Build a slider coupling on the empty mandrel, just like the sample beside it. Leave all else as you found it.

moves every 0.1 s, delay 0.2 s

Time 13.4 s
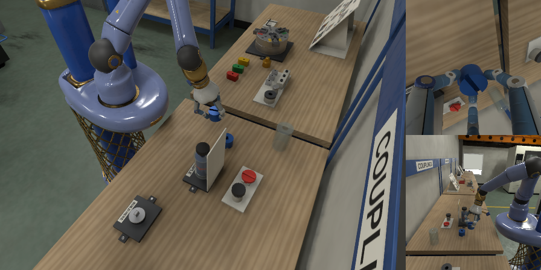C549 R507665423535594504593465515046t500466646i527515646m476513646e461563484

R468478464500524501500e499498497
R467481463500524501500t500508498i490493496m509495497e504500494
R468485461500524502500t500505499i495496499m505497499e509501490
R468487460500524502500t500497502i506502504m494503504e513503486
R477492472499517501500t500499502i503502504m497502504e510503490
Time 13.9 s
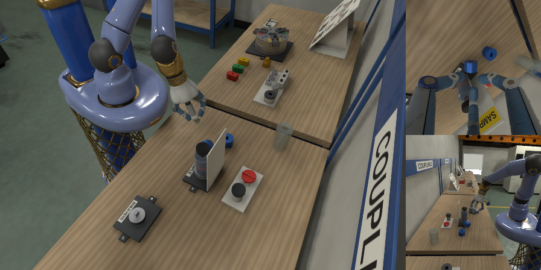C549 R488651401532594489589466469024t500473644i516509642m486509642e458560482

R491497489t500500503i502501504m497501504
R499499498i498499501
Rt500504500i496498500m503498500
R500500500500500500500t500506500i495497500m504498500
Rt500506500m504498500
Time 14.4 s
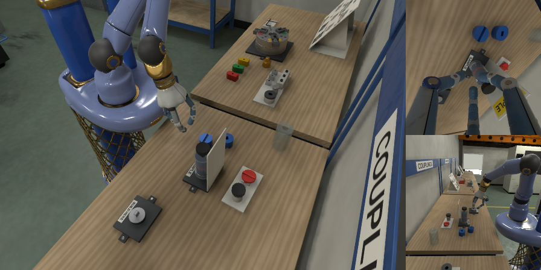C549 R480649392528594483581467452027t500474647i517510647m483510647e461560478

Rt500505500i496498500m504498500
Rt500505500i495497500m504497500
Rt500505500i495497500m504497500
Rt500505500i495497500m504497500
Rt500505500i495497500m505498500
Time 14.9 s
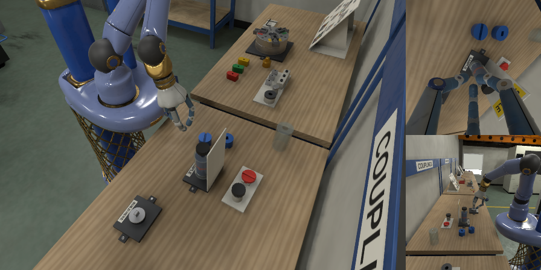C549 R480649392528594483581467452015t500481647i512507647m488507647e461560478

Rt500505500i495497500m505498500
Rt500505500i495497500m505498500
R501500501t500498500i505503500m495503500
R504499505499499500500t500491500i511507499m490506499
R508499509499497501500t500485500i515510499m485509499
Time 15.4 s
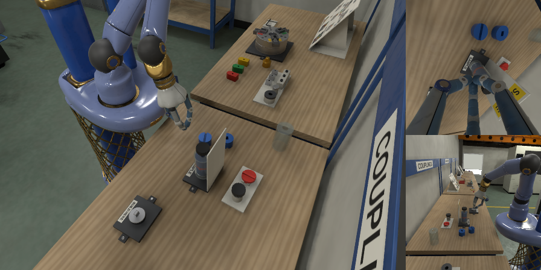C549 R480649392528594483581467452001t500490647i507503648m493504648e461560478

R511501512498495501500t500482500i518510500m483510500
R513503513497493502500t500482500i518510500m482510500
R514504515495491503500t500482500i518510500m482510500e497510519
R516507517494489503500t500482500i517510500m483510500e497512520
R516514519494487504500t500485500i514508500m486509500e497511518
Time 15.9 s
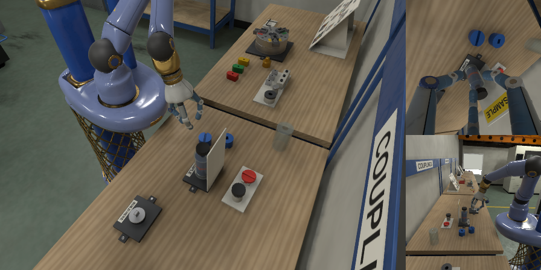C549 R486650398527594481586467461047t500467647i527515647m473515647e460562484

R514520518494485505500e498512516
R512522517494485505500m495503500e499512514
R510523516494486505500e499511513
R506524514494487505500e501511511
R503524512495488504500e502511509
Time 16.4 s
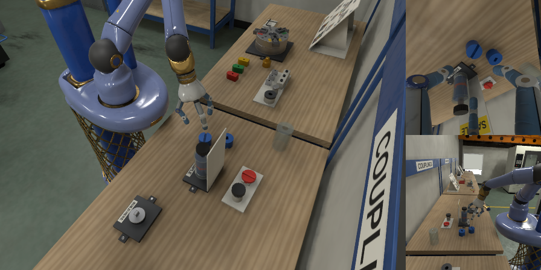C549 R494659407524594477595472488083t500450647i543525647m457525647e459569494

R501522508496489504500
R499519505497491503500
R499515504497493503500
R500513503498496502500
R500511502499498501500
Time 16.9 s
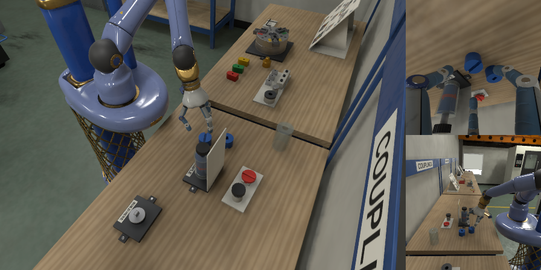C549 R495671412522594473597480510084t500450647i543525647m457525647e460574498

R499508501
R499504500500499500500
hold
hold
R500500500
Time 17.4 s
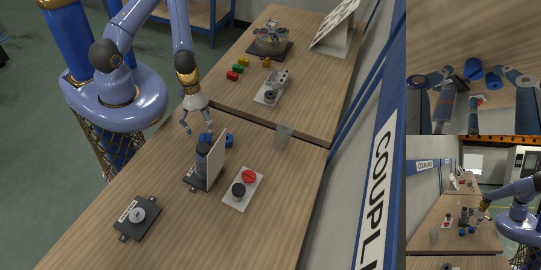C549 R494676413521594472597482514084t500450647i543525647m457525647e462577499

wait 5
R504507495t500504500i497498500m503498500
R507514490t500505500i496498500m504497500
R507518490i496498500
R504519494t500505500i495498500m504498500
R502517497t500505500i496498500m505498500
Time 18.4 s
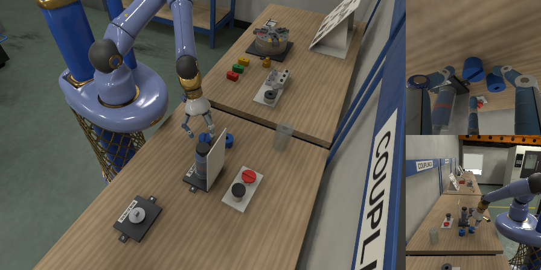C549 R497680410521594473597482514078t500454647i541523647m459523647e466579496

R502515499t500505500i495497500m505498500
R501510499t500506500i495497500m504497500
R500505500t500506500i495497500m504497500
R499502500t500506500i495497500m505497500
Rt500506500i495497500m505497500
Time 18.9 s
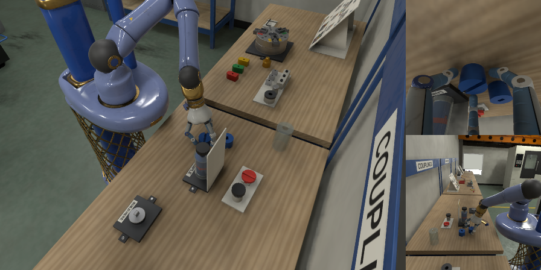C549 R498688409521594473597482514065t500460647i535521647m464521647e472586494

Rt500506500i495497500m505497500
R500500500t500501500i495497500m505497500
Ri499499499m505497499
Rm505497500
Rm505497500
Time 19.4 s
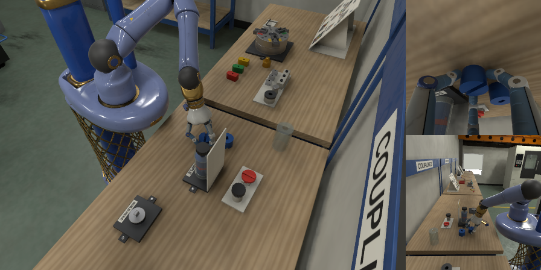C549 R498689409521594473597482514051t500466647i529517647m472516647e473586494

Rm501499500
Rt500505499i495497499m503498499
Rt500509497i490494497m507496496
Rt500511496i487493496m511494495
Rt500510497i488493496
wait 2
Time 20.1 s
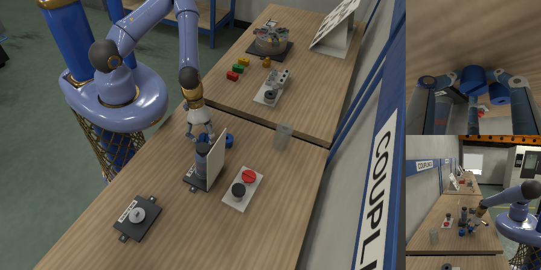C549 R498689409521594473597482514046t500468646i529517646m475514646e473587494

R500491500
R499481499
R497471498500501500500
R496463497500502500500
R492456493500503501500e480477502
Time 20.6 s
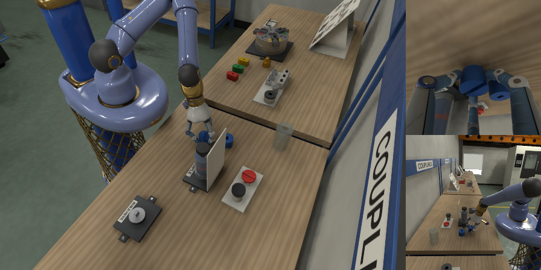C549 R497685409521594473597482514046t500468646i529517646m476514646e471583494

R487453488500504501500e482481502
R482454483500505500500e486483498
R478458478500506500500
R474464472500506501500
R471471467500505501500e503486479
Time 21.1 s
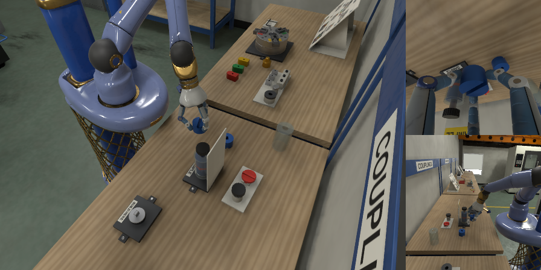C549 R491661404520594472598482508046t500468646i529517646m476514646e461571494

R469479463500505501500e508487472
R468486460500506501500e510486465
R468493458500506501500e511485458
R469499457500505500500e510486453
R470505456500505500500e508488449
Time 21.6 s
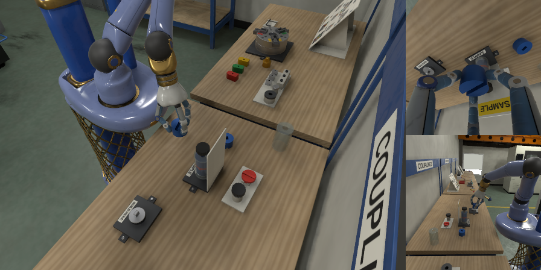C549 R475647386516594471598483498046t500468647i529517646m476514646e462562481

R470509456500505501500e506492447
R472511456499505501500e505496446
R473514456499506500500e505500446
R474518457499506500500e506506445
R476521458500505500500i488492496m509496497e506511447
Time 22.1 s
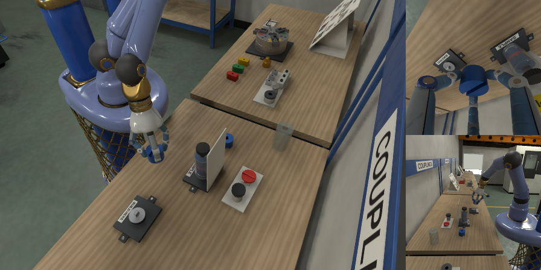C549 R460650364513595471598483490046t500468647i529517646m476514646e466556452

R479523462500504501500
R482524466499504500500
R486525473499503500500
R490524481499502500500
R495520490
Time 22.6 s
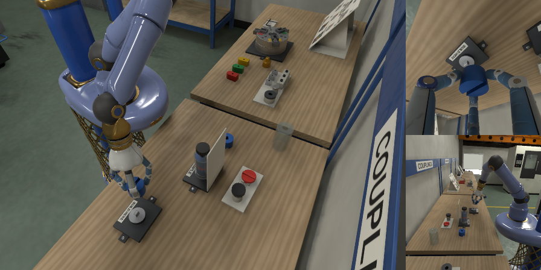C549 R447661342510595470597484481046t500468646i529517646m476514646e468563424

R498514496
R500508499
R500504500
hold
hold
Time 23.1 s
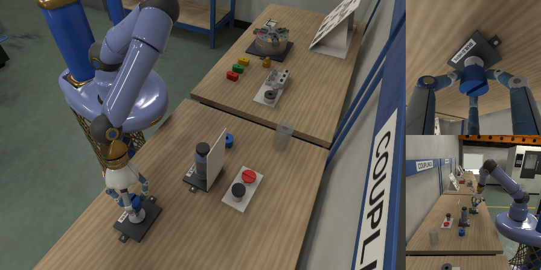C549 R444672334509595469596484478046t500468646i529517646m476514646e469568414

hold
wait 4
R501503499501500500500
R502506497m508495497
R502507496e505510494
R501506497e507512495
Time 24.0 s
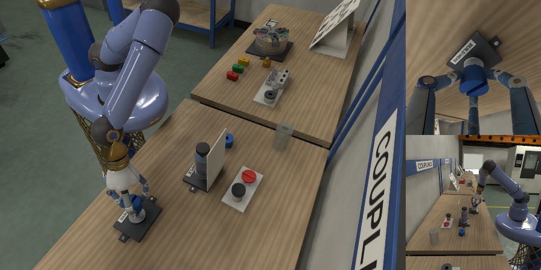C549 R444674334509595470596484478046t500468646i529517646m476514646e469569413

R500505498e507511497
R501503498e506510498
R500503499e504507498
R500503500
R500503501
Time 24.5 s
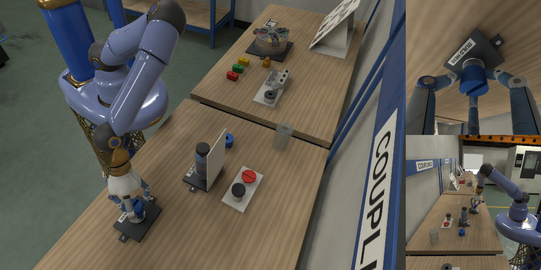C549 R445677333509595470596484478046t500468647i529517646m476514646e473574411

R500503501
R500504500
R500506500
R500506500501500500500
R499505501e505509498
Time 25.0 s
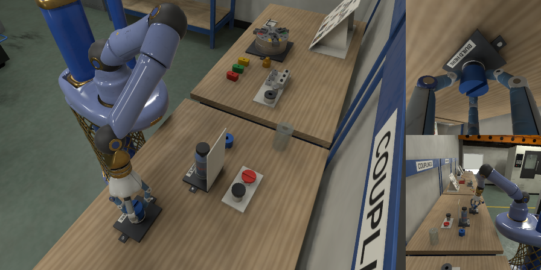C549 R445679333509595470596484478046t500468647i528517646m476514646e474576411

R500504501e508512500
R500503501e507510501
Re503506500
R500500500
hold
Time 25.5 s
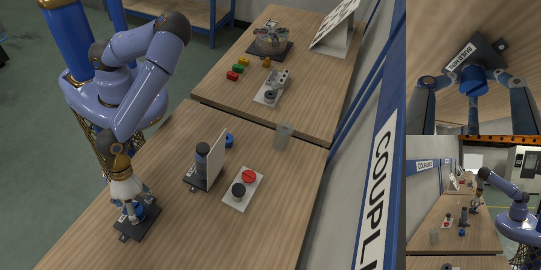C549 R444682333509595471596484478046t500468647i528517646m475514646e476580410

hold
Rt500505499i494496498m504498499
Rt500499500i499500500m501500500
R500498500i501500500m499500500
R500497500t500498500i502501500m499501500
R500491500t500498500i502501500m498501500
R501483500t500497500i502501500m498502500
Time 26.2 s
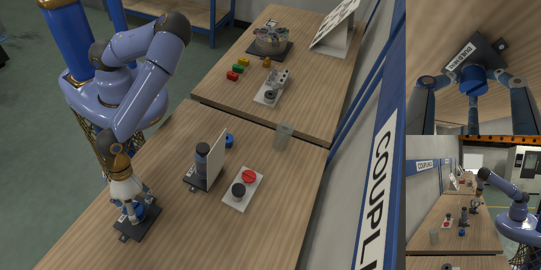C549 R444682333509595471596484478049t500466647i529518647m474515646e476581410

R503473498t500492500i507504500m491505500
R508466494t500488500i511506500m486508500
R520463490500499500500i509505500
R531464486500498500500m492505500
R540470487500498501500
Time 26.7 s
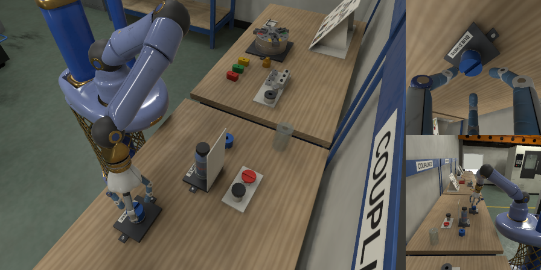C549 R447669331509595470596484478069t500456647i537522647m465520646e475576414

R546475490500498501500i501500500
R550481494501497501500
R551485497501497501500
R552488501501497501500
R553491505502497500500
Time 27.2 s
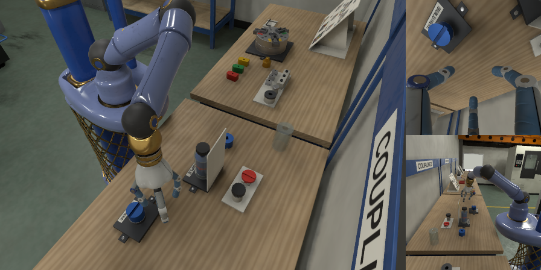C549 R472654326508596472597486482078t500453647i541524647m459524646e479576421

R553494508502497500500
R552495511503497501500e509514506
R552497515503497501500
R550500518503497501500
R548501522504497501500
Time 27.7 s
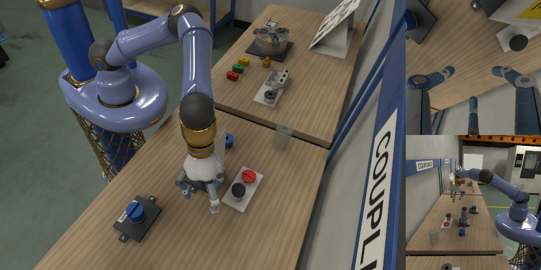C549 R501650331507597477599490487078t500453647i541524647m459524646e484583425

R547503526505497501500
R544505530505497501500
R539508534506497501500
R533512538507497501500
R526516541507497501500
